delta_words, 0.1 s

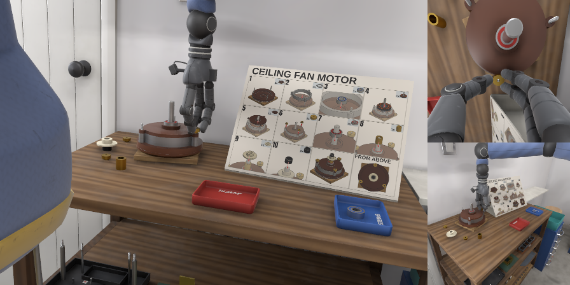R -32 247 1078, 0 100 0, 42 0 91, 15, tips 0 -23 177, 15 14 179, -15 14 178. Base. Camera 350, 2 26 96, 100 -7 0

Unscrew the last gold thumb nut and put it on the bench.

R left 1 tipaway 0 close 15t500507498i500495498m500495498 B500500500
